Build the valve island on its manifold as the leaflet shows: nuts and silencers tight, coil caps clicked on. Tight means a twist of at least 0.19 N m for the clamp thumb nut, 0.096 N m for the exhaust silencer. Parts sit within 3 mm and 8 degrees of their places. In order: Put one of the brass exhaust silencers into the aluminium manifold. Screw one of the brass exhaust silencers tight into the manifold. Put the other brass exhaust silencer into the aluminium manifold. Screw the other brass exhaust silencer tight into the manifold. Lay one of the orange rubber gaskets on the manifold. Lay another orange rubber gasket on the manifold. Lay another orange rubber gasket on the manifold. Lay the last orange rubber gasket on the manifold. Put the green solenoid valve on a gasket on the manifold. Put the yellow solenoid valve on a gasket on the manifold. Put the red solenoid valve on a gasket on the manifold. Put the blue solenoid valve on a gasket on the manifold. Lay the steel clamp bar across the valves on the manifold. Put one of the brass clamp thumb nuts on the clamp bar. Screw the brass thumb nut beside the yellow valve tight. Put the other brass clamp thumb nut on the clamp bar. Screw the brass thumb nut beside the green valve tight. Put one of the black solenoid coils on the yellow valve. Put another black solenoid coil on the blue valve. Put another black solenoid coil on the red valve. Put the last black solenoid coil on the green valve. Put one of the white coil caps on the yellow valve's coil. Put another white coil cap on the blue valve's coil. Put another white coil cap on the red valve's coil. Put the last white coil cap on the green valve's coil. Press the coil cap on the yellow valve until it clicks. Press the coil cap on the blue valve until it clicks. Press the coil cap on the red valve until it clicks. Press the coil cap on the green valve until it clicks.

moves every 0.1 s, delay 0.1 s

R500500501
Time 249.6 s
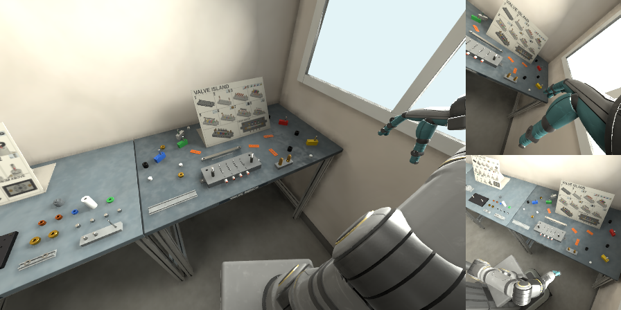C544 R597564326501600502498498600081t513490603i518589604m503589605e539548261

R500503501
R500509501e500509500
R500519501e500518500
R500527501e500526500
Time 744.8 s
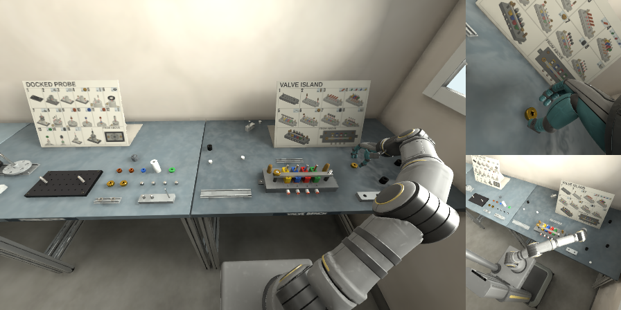C544 R631628374501600502498498600039t513514605i517566605m503565605e582573288

R500515501
R501512501
R500510501
R500506501
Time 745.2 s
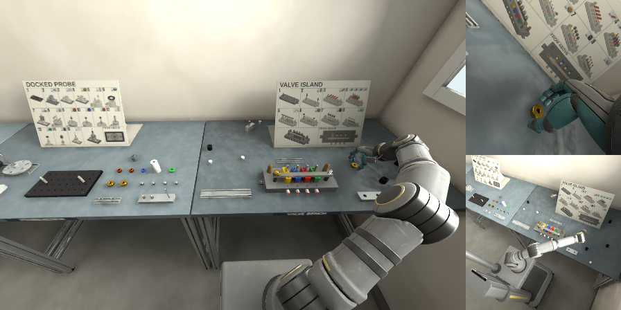C544 R631633374501600502498498600039t513514605i517566605m503565605e583574288

hold
hold
Rt500503500i500497500m500497500
Rt500505500i500495500m500495500
Rt500505500i500495500m500495500
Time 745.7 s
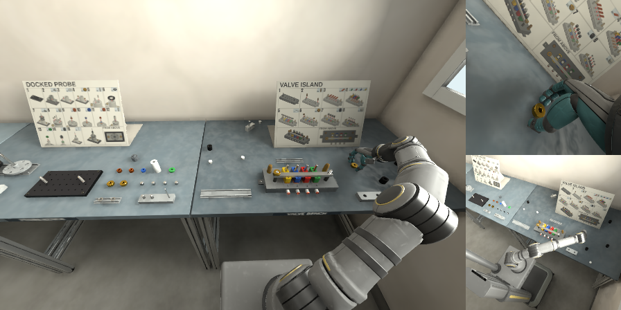C544 R631634374501600502498498600037t513515605i517564606m503564605e583575289

Rt500505500i500494500m500495500
Rt500504500i500494500m500495500
Rt500504500i500494500m500495500
Rt500505500i500494500m500495500
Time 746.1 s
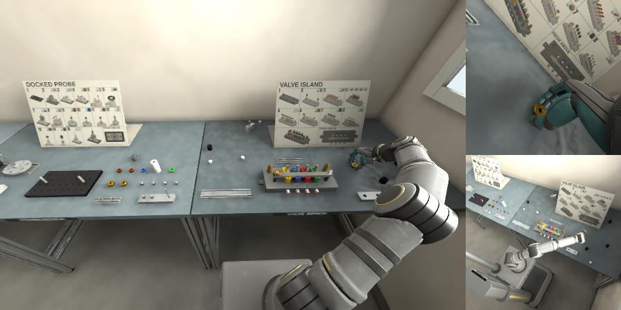C544 R631634374501600502498498600025t513520605i517557606m503557605e583575289

Rt500505500i500494500m500495500
Rt499500500i500499500m500495500
Rt500504499i500497499m500499499
Rt500509498i500495498m500499499
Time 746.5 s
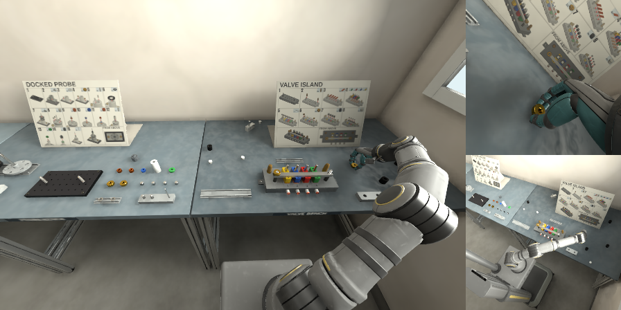C544 R631634374501600502498498600021t513521605i517554606m503553606e583575289

Rt501512497i500493498
Rt501509497i500495498m500498499
Rt501509498i500494499m500496499
Ri500493498
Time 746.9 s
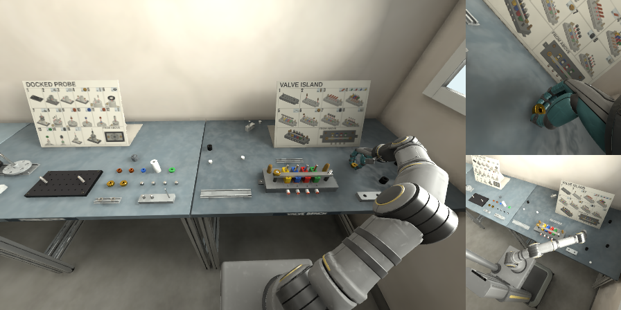C544 R631634374501600502498498600019t513523604i518554605m503554605e583575289

Rt501509498
Rt501510498e495498504
Re492497508
Re489496511
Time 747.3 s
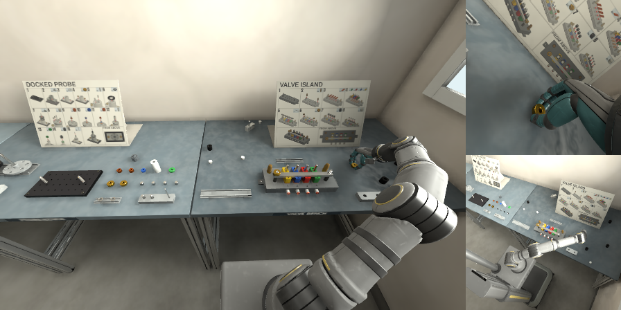C544 R631634374501600502498498600018t513522605i518553605m503553605e583575289

Rt501511497e489497511
Ri499493498
hold
Rt502511497
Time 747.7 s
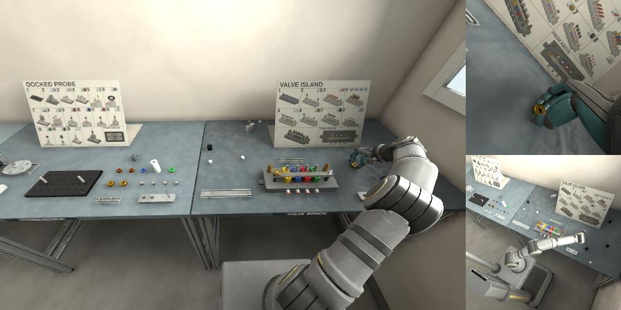C544 R631634374501600502498498600018t513523605i518553605m503553605e580574292

hold
Rt502512497i499492498
hold
Rt501512497
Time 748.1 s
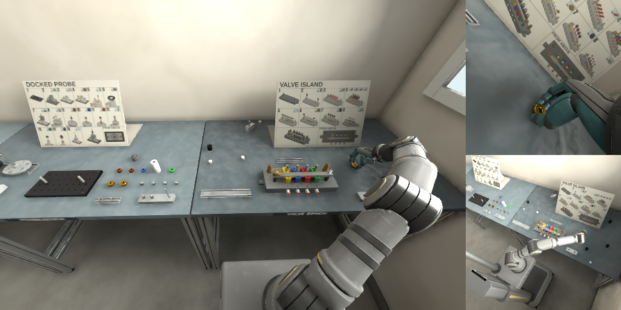C544 R631634374501600502498498600018t513523605i518553606m503554605e579573292

R499497499500499500500
R497491498500497500500
R491483495500491500500
R481477491500482500500
